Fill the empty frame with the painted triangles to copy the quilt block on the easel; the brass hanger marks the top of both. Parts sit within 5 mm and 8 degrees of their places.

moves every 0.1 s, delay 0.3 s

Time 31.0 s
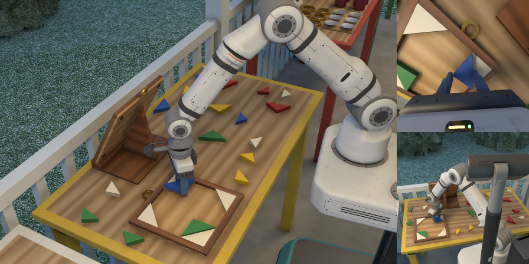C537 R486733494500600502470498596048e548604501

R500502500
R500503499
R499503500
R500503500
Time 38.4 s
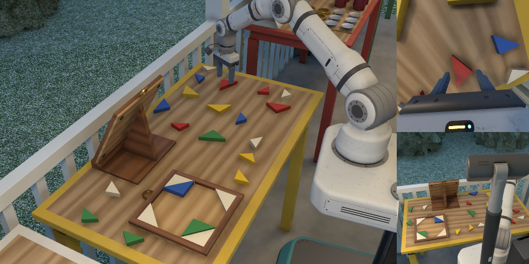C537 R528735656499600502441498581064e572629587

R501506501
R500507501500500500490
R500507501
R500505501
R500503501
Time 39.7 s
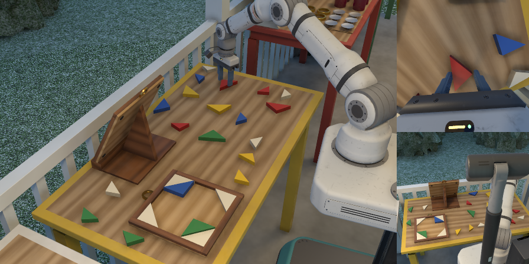C537 R528739656499600502440498580048e572632588

R500497499
R501492499
R501484500
R500477500500501500500
R497473492500503500500
R494473481500505500500
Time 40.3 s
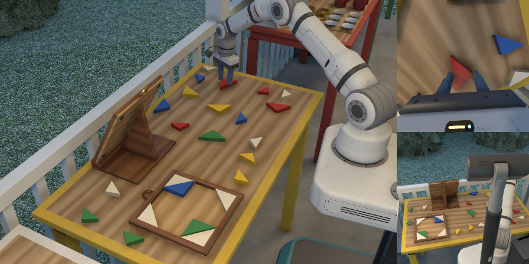C537 R528736656499600502440498580047e572629587

R491483469500509500500
R489494459500513500500
R487498455499514500500
R487497454499513500500
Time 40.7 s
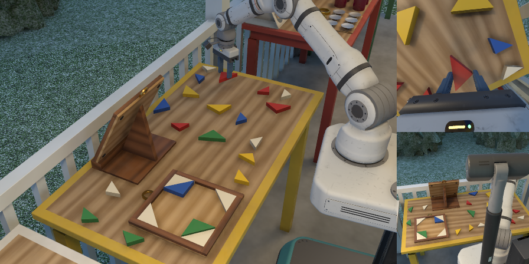C537 R526726651499600502445498584047e572620581

R487499454500513500500
R486501454500514500500
R487500453499514500500
R488498453499513500500
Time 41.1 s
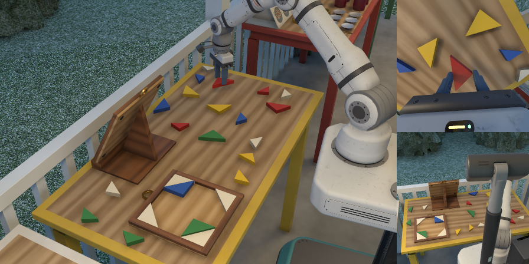C537 R521725631500600502463498593047e569610571

R488499454500513500500
R488501454500514500500
R487501454499514500500
R487500454499513500500
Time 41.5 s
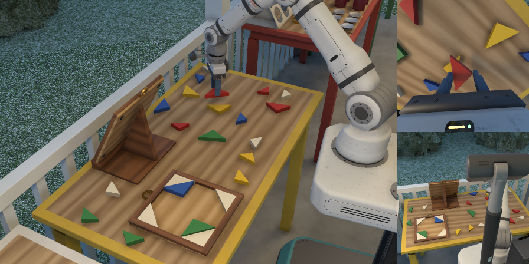C537 R515725611500600502483498599047e566604560

R488500454499513500500
R488500454500514500500
R487500454500514500500
R486500453500513500500
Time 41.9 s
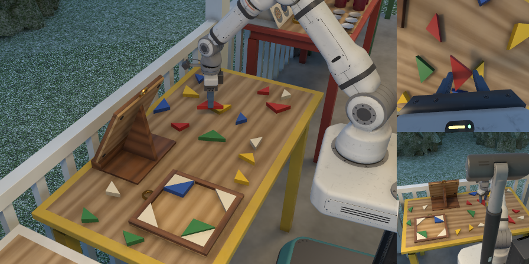C537 R510725591501600502504498600047e563600550

R485498453499513500500
R486497451499514500500
R488498451500514500500
R489500452500513501500
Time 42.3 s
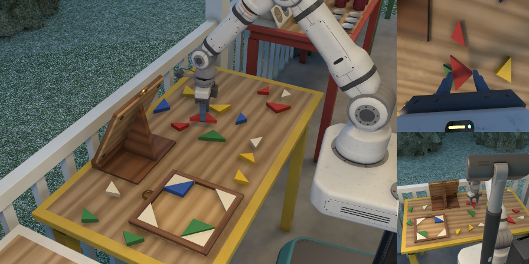C537 R504725571501600502524497597047e560597540

R488500454499513501500
R487500455499514500500
R487500455499514500500
R487500455500514500500
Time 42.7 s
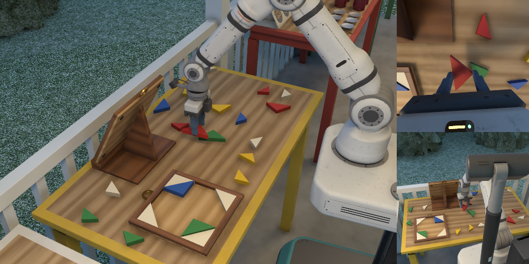C537 R499725550501600502544497590047e558596529

R487501455500513500500
R486502454500513500500
R486502454499514500500
R485502454499514501500
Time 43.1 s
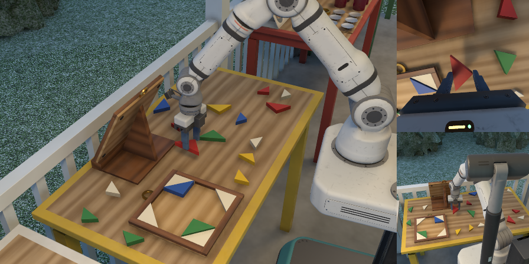C537 R493725530502600502562497579047e554597519

R485501453499513501500
R486500452500513500500
R487500453500514500500
R487499455500514500500
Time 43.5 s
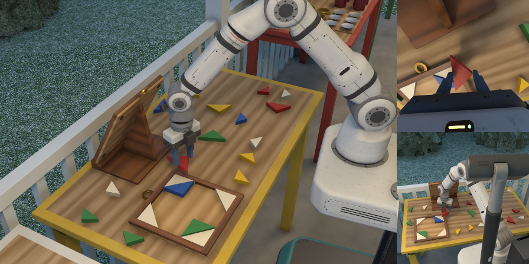C537 R487726513502600501575498566047e551599511

R486499456499513500500
R484499456499513500500
R487501457500513500500
R490504461500511501500
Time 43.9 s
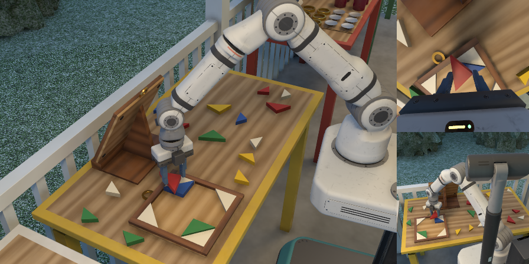C537 R481726490502600501588497547047e547604498

R494510473499507501500
R497516486499504500500
R499515496
R500510500
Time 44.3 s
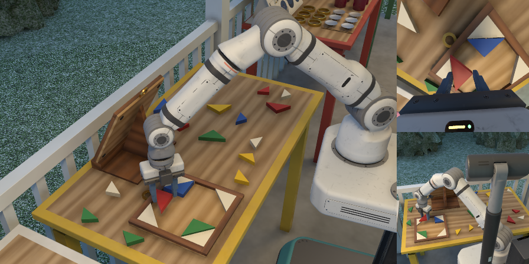C537 R475727472502600501595498531047e544610490

R501504501
hold
hold
hold
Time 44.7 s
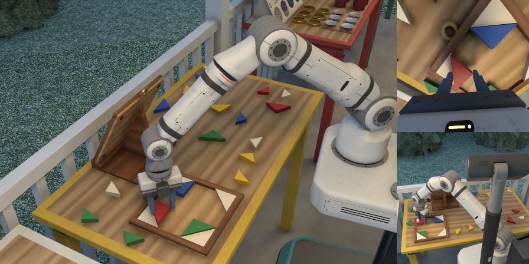C537 R475733470503600500596498529047e542613489

hold
R500500500
R500501501
hold
R500501500
R500502500
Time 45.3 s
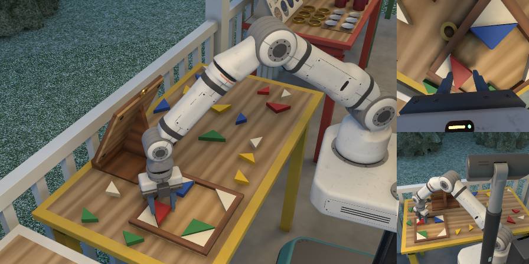C537 R475733470502600500596498529047e542613489

R500503500
R501503500
R501503499
R500504499
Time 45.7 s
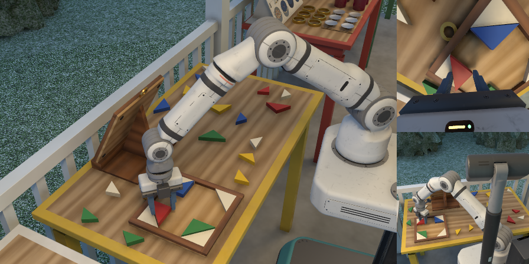C537 R475734471502600500596498529047e542613489

R500504501
R500503501
R500501500
hold
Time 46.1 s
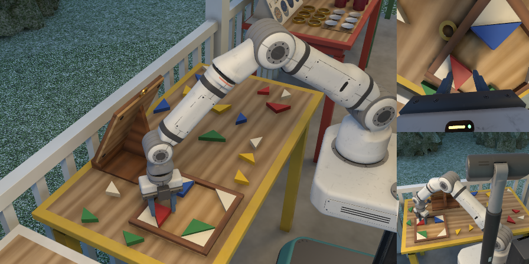C537 R475736471502600500596498529047e541614489

R500500499
hold
hold
hold
hold
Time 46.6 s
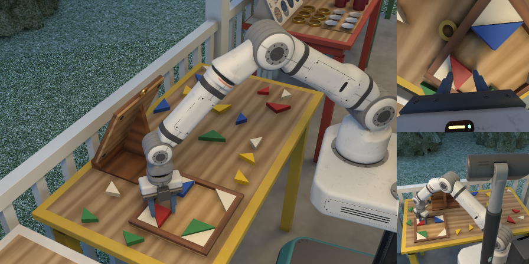C537 R475736470502600500596498529047e541615488

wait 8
R499500500500500500516
hold
hold
hold
hold
hold
R501498500
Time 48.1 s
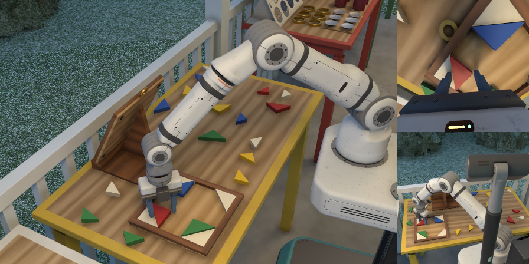C537 R475736470502600500596498529062e541615488

R501495500
R500491500
R500487500
R500488500
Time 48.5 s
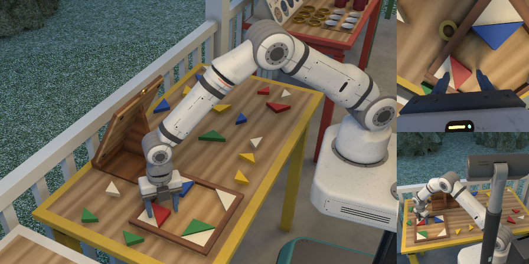C537 R475735470502600500596498529063e541614489

hold
hold
hold
R501496500
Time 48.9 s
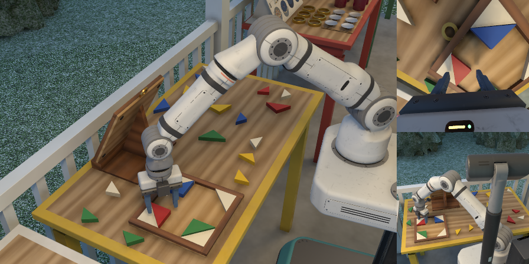C537 R475731470502600500596498529063e543612489

R502491501
R504486506
R507484514500499500500
R511488528500498500500
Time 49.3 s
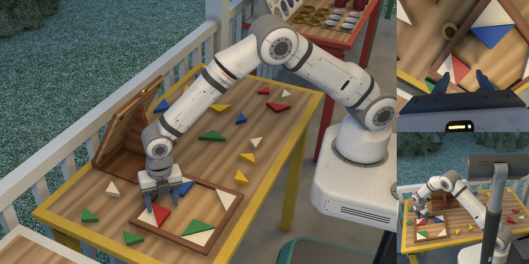C537 R475730470502600500596498529063e543612489

R514495539500497500500
R517499545500497500500
R518499545
R517499545501498500500
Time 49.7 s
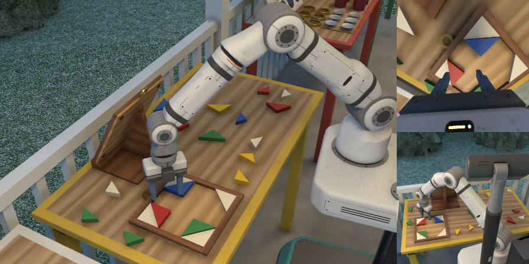C537 R480725482502600500595498532063e548605495

R515500545501497500500
R513501546500497500500
R513502546500497500500
R511502546501497500500
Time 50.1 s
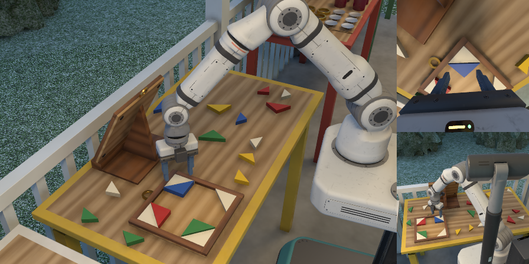C537 R487725501502600500594498535063e552599505

R510503547
R509501547500498500500
R510499547500497500500
R508497547501497500500
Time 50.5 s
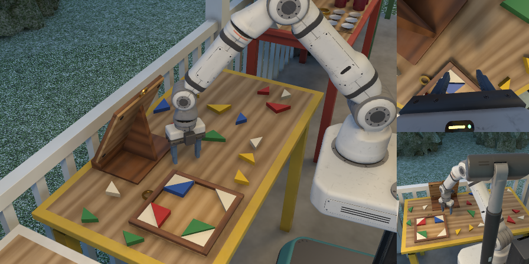C537 R492726521502600500592498539063e554597516

R505498547501498500500
R503499546500498499500
R503500546500497499500
R503499547501497500500
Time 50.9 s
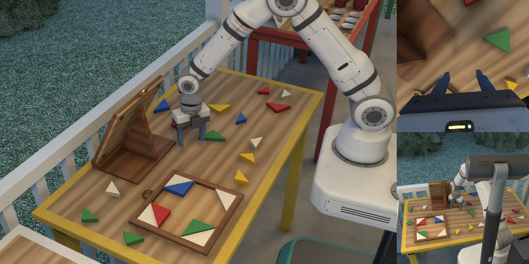C537 R495725539502600500591498542063e556597524

R502498548501498500500
R500498549500498500500
R499500548500498500500
R499501548501498500500
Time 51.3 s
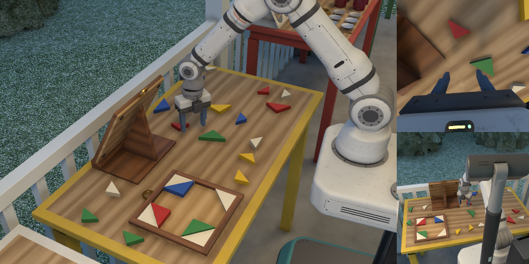C537 R496725562502600501589498546063e557599537

R499500547501497500500
R497499547
R496499548500498500500
R497499548500498500500
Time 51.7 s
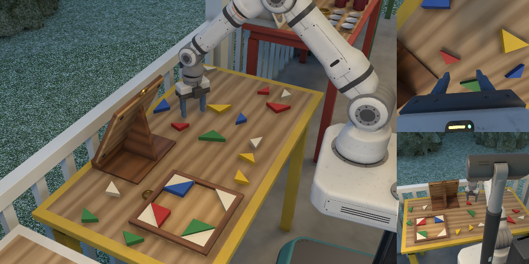C537 R496725583502600501587498549063e556604547

R499500548500498500500
R497499547501498500500
R494497546501497500500
R492498545
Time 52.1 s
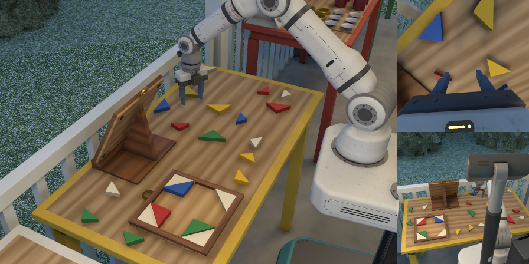C537 R495724604502600500585498552063e556612558

R492500546500498501500
R492505547500498501500
R494510544501498500500
R497518529
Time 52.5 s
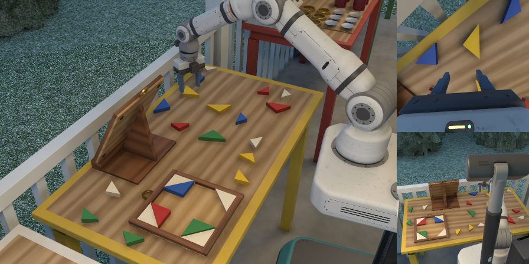C537 R492724624502600500583498555063e554624569

R498523513
R499520504
R500513501
R500506500
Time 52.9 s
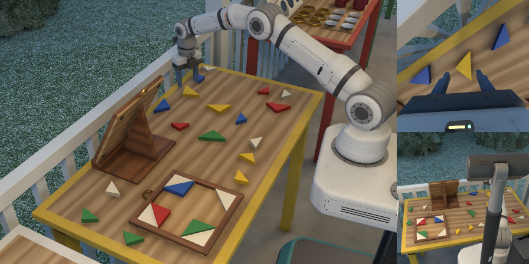C537 R490731637502600501582498557063e552639576

hold
hold
hold
R500501499500500500503
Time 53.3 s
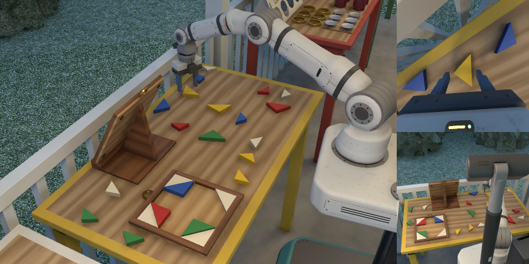C537 R490735638502600501582498557063e552642577

R501504498500500500495
R501507498
R501509498500500500490
R500508499
R500506499
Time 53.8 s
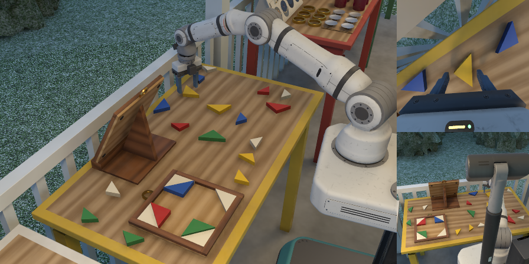C537 R490736637502600501582498557066e552642577

hold
hold
hold
R500500500500499500487
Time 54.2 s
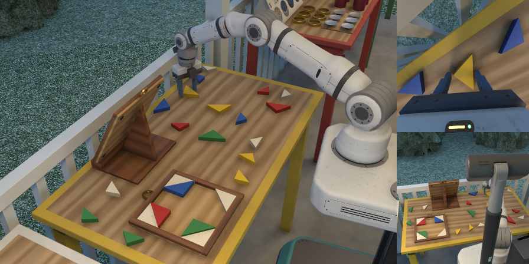C537 R490739637502600501582498557056e551643577

hold
hold
hold
hold
hold
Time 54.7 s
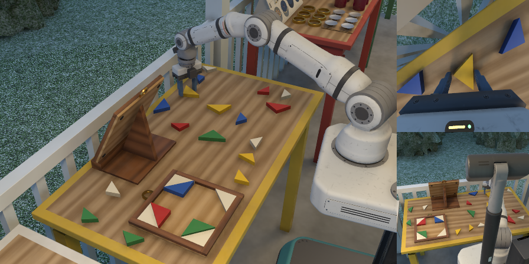C537 R490739637502600501582498557048e551643577

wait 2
R501496500
R501492500
R501485499
R500479498
R500474491500501500500
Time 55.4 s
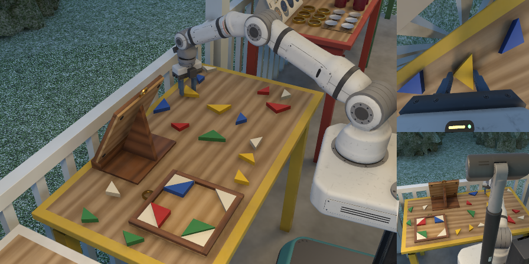C537 R491737637502600501582498557048e552642577

R502474482
R505483468500502500500
R507494457499503500500
R506500452499503500500
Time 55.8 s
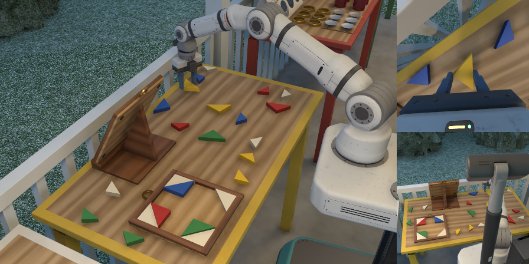C537 R491728633502600501582498556048e553633573

R505501453500502500500
R506501453500502500500
R506500453499503500500
R505499454499503499500
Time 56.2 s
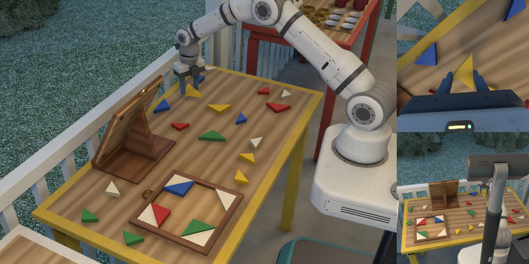C537 R493727614502600501585498553048e555618563

R505498454500503499500
R505499454500503500500
R506499455
R506499455499502500500
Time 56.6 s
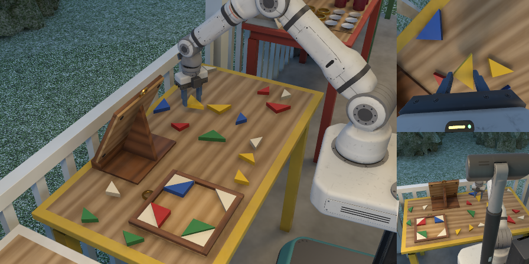C537 R495727593502600501587497549048e555609553

R507499455499503500500
R507499454500503500500
R507499454500503500500
R507499453
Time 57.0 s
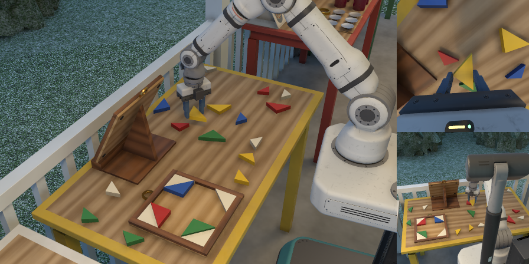C537 R498726573502600501589498546048e557602543

R508499452499502500500
R508499452499503500500
R507499453500503500500
R506499454500503500500
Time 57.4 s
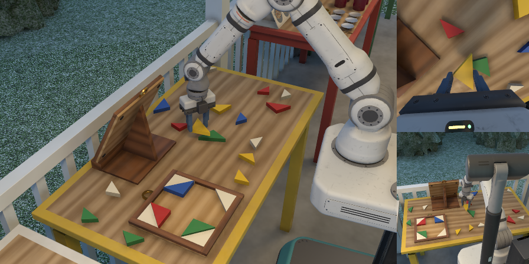C537 R501726553502600501590498543048e558596532

R505499454499503500500
R507499454499502500500
R509498453500502499500
R509499453500503500500
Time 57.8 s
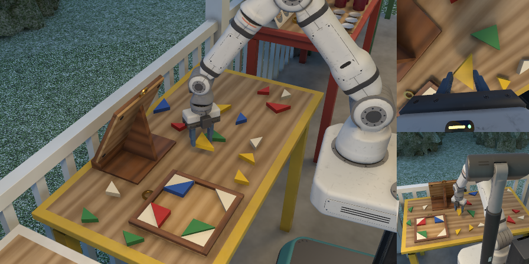C537 R503726532502600501592498539048e560593521

R508500454499503500500
R507500455499502500500
R506499454499502500500
R506500453500503500500
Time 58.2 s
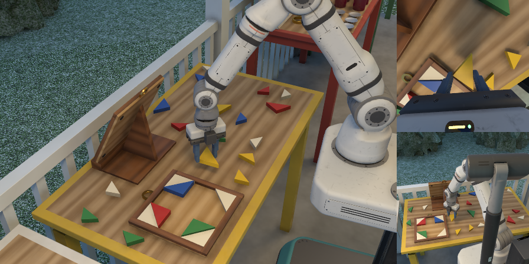C537 R507726512502600501594498535048e561591511

R506501453500503500500
R506502457499502500500
R505503463499502500500
R503510476
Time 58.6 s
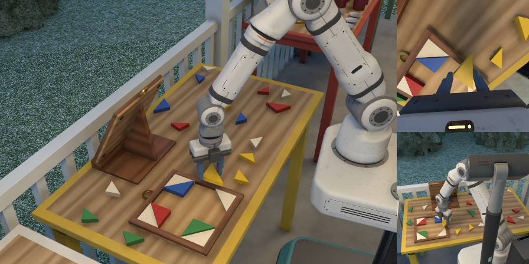C537 R509726492502600501595498531048e563591500

R501517489
R500516497
R499510500
hold
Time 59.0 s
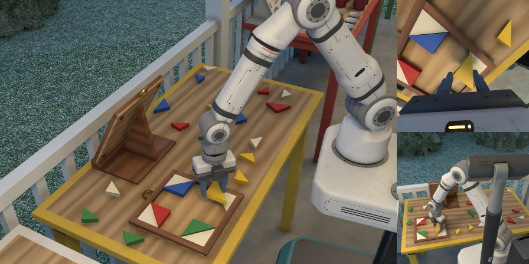C537 R511730481502600500596498530048e560593494

hold
R500500500
hold
hold
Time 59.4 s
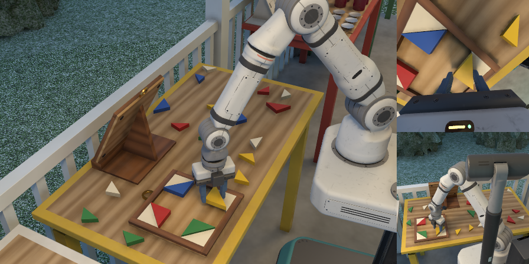C537 R510733481502600500596498530048e559595493

hold
R500500501500501500500
hold
R499501501
hold
R500502501
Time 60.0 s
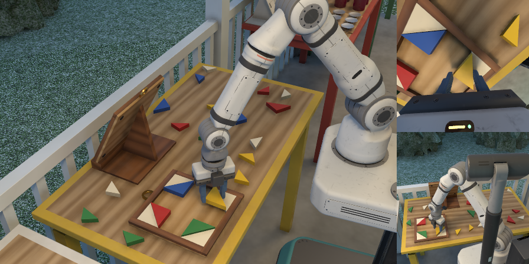C537 R510733481502600500596498529048e558595494

R500503500
R500504500
R500504500
R500504500
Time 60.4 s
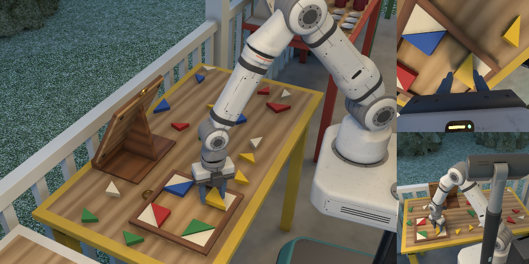C537 R510734481502600500596498529048e558595494

R500504500
R500503500
R501501501
hold
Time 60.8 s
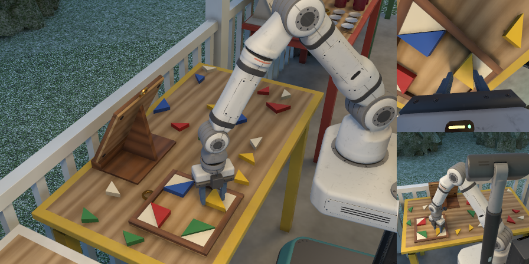C537 R510736481502600500596498529048e556597493

hold
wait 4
R500500500500500500516
hold
hold
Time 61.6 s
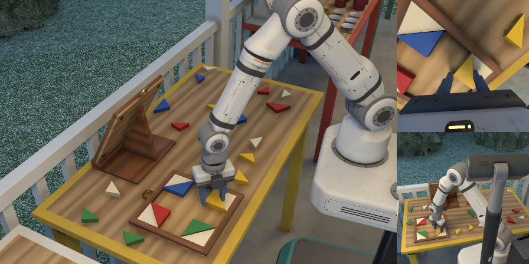C537 R510736481502600500596498529048e556597493

hold
hold
hold
hold
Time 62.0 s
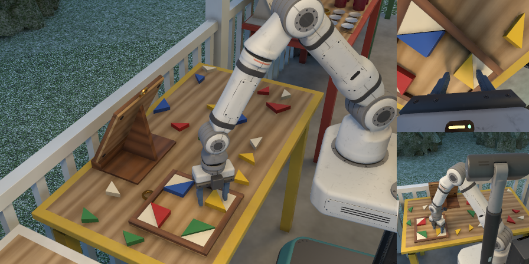C537 R510736481502600500596498529064e556597493

hold
R500497500
R500493500
R500489500
R500487499
R500491499
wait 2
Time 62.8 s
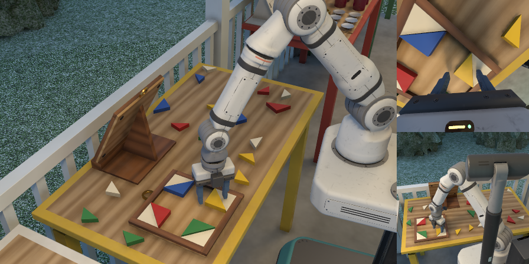C537 R510733481502600500596498529064e559594494

hold
R501496500
R502492501
R504487507500502500500
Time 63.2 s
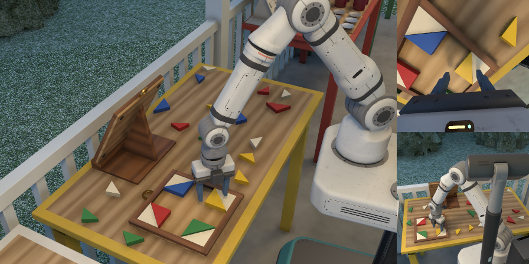C537 R510731481502600500596498529064e559594494

R506485514500504500503
R512489525500507500500
R518495535500510500496
R520498540500512499500
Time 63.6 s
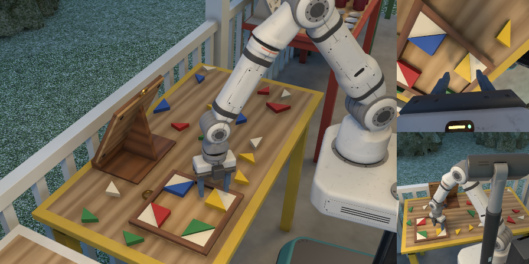C537 R512726484502600500597498526064e563591496

R520498540500513499492
R521499540501512500500
R522500540501512500500
R521501540500512500500
